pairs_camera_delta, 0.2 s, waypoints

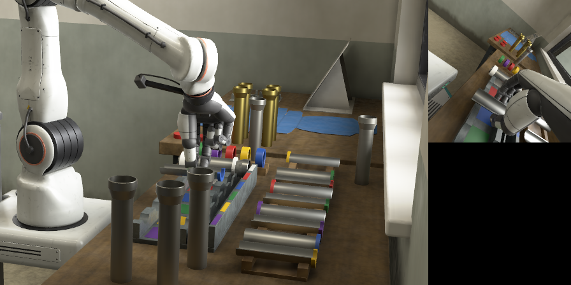R -42 54 1592, -4 97 24, 23 -22 95, 36, tips 21 41 176, 33 98 178, 9 98 177, -14 60 80, -31 59 72. Camera 495, 5 -97 -23

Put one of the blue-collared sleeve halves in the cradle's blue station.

position x=+0 y=+5 z=+1 rotation rx=-0.9 ry=-0.6 rz=+0.5 grip=-15 thumb thumb_x=+1 thumb_y=+14 thumb_z=-4 index index_x=+0 index_y=-6 index_z=-2 middle middle_x=+0 middle_y=-6 middle_z=-2 ring ring_x=-1 ring_y=+0 ring_z=+1 little little_x=+1 little_y=+0 little_z=+0
